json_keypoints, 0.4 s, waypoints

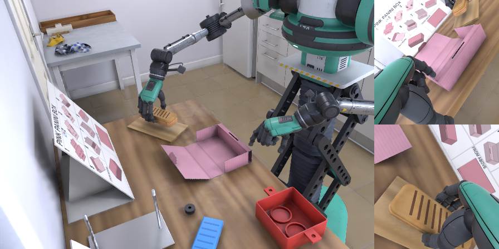R 529 -300 65, -10 -4 -99, 92 37 -10, 52, tips 16 12 124, 21 79 125, 4 79 125, -12 78 121, -27 76 109. L 353 99 65, 22 -19 -96, -74 61 -29, 55, tips 15 1 124, 15 -94 126, 6 -43 74, -10 -40 66, -21 -39 59. Base. Camera 959 660 690, -42 -72 -55, -83 54 -8
{"right": {"points": [540.8, -295.4, 184.1, 496.1, -313.2, 68.4, 562.5, -286.8, 61.0], "thumb": [15.6, 11.7, 124.5], "index": [21.0, 78.6, 125.4], "middle": [4.1, 78.5, 125.4], "ring": [-12.3, 77.5, 121.3], "little": [-27.1, 76.4, 109.4]}, "left": {"points": [326.9, 121.3, 179.3, 325.9, 121.5, 53.6, 381.1, 75.9, 75.4], "thumb": [14.9, 0.9, 124.2], "index": [14.7, -94.4, 125.6], "middle": [6.2, -43.5, 74.5], "ring": [-9.5, -40.5, 65.9], "little": [-21.4, -39.2, 59.4]}, "base": [0.0, 0.0, 0.000]}

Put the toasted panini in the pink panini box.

{"right": {"points": [521.5, -226.0, 222.7, 481.1, -236.2, 106.5, 536.4, -222.5, 100.3], "thumb": [15.5, 25.7, 123.2], "index": [20.9, 71.4, 125.0], "middle": [4.3, 73.7, 124.7], "ring": [-12.2, 76.4, 121.9], "little": [-26.9, 76.2, 109.4]}, "left": {"points": [326.9, 121.6, 179.5, 325.8, 121.9, 53.8, 381.2, 76.2, 75.7], "thumb": [14.4, 0.2, 124.0], "index": [14.7, -94.6, 125.5], "middle": [6.2, -43.5, 74.6], "ring": [-9.5, -40.5, 65.4], "little": [-21.2, -39.4, 59.0]}, "base": [0.0, -0.1, 0.000]}
